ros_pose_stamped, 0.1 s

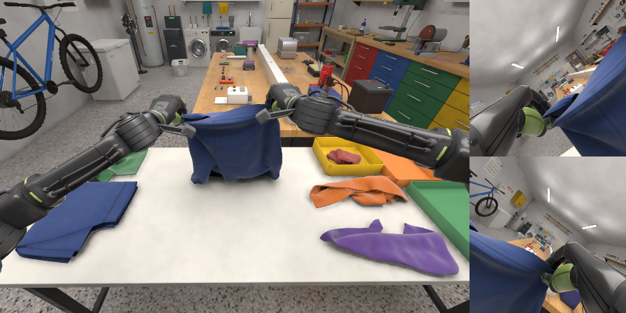R 673 -109 359, 64 12 -76, 74 15 65, 0, tips 16 43 123, 21 58 126, 4 55 125, -13 50 122, -27 53 109. L 674 164 331, 68 -8 -73, -72 9 -69, 0, tips 17 -42 123, 21 -58 125, 4 -55 124, -13 -52 122, -28 -55 109. Base. Head 0 38. Camera 111 0 622, 78 0 -62, 0 -100 0
right_pose: {position: {x: 0.6734, y: -0.1090, z: 0.3594}, orientation: {x: 0.596, y: 0.724, z: 0.267, w: 0.221}}
right_gripper: {position: 0.0000}
right_thumb: {thumb_x: 0.0165, thumb_y: 0.0425, thumb_z: 0.1228}
right_index: {index_x: 0.0208, index_y: 0.0575, index_z: 0.1257}
right_middle: {middle_x: 0.0041, middle_y: 0.0553, middle_z: 0.1249}
right_ring: {ring_x: -0.0126, ring_y: 0.0505, ring_z: 0.1216}
right_little: {little_x: -0.0275, little_y: 0.0531, little_z: 0.1091}
left_pose: {position: {x: 0.6745, y: 0.1642, z: 0.3309}, orientation: {x: -0.616, y: 0.696, z: -0.275, w: 0.245}}
left_gripper: {position: 0.0000}
left_thumb: {thumb_x: 0.0174, thumb_y: -0.0419, thumb_z: 0.1226}
left_index: {index_x: 0.0211, index_y: -0.0582, index_z: 0.1254}
left_middle: {middle_x: 0.0040, middle_y: -0.0554, middle_z: 0.1240}
left_ring: {ring_x: -0.0128, ring_y: -0.0524, ring_z: 0.1216}
left_little: {little_x: -0.0276, little_y: -0.0547, little_z: 0.1089}
base: {forward: 0.0000, left: 0.0000, turn_left: 0.000}
head: {pan: -0.001, tilt: 0.665}

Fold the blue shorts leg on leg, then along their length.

right_pose: {position: {x: 0.6540, y: -0.1086, z: 0.3410}, orientation: {x: 0.593, y: 0.732, z: 0.261, w: 0.209}}
right_thumb: {thumb_x: 0.0163, thumb_y: 0.0505, thumb_z: 0.1194}
right_index: {index_x: 0.0202, index_y: 0.0485, index_z: 0.1226}
right_middle: {middle_x: 0.0043, middle_y: 0.0526, middle_z: 0.1237}
right_ring: {ring_x: -0.0126, ring_y: 0.0504, ring_z: 0.1216}
left_pose: {position: {x: 0.6552, y: 0.1644, z: 0.3135}, orientation: {x: -0.616, y: 0.703, z: -0.265, w: 0.237}}
left_thumb: {thumb_x: 0.0167, thumb_y: -0.0522, thumb_z: 0.1186}
left_index: {index_x: 0.0205, index_y: -0.0496, index_z: 0.1224}
left_middle: {middle_x: 0.0041, middle_y: -0.0538, middle_z: 0.1232}
left_ring: {ring_x: -0.0128, ring_y: -0.0523, ring_z: 0.1216}
left_little: {little_x: -0.0275, little_y: -0.0551, little_z: 0.1089}
head: {pan: -0.001, tilt: 0.667}
